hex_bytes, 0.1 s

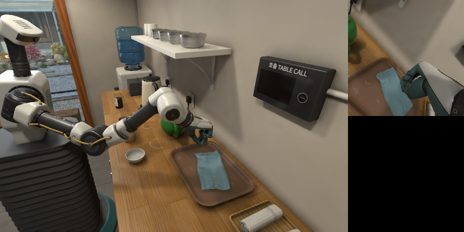R 97 421 601, 17 99 1, 83 -15 54, 0, tips 16 41 123, 24 50 125, 6 48 124, -10 42 60, -22 41 54. Camera 555, -1 46 89, 100 1 0

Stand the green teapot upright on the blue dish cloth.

8048137A7800800800FEA800800800800800800800800800800800800800800800
